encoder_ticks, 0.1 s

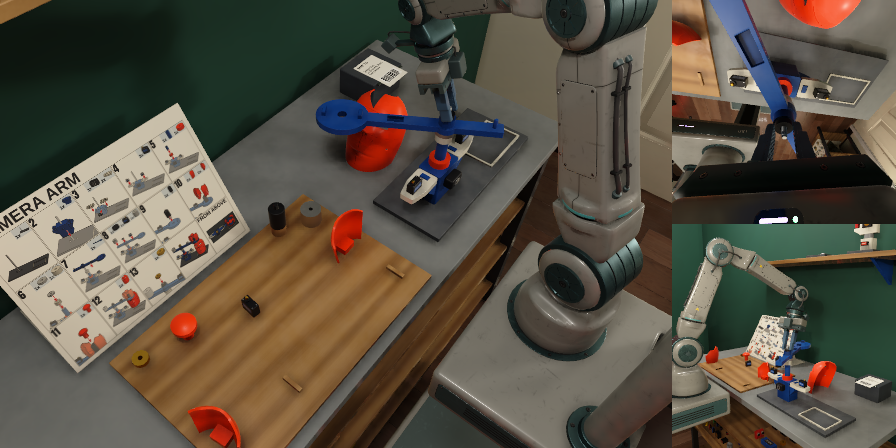R joints 13 16 -8 107 -10 74 -33, 414 -179 240, -33 -9 -94, 26 -96 0, 25. Torso joints 501. Base. Camera 50 613 946, 39 -49 -78, -78 -63 0
2201,2231,1953,3261,1935,2888,1673,25,501,0,0,2048

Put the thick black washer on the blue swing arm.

2201,2231,1953,3262,1935,2886,1674,39,501,0,0,2048
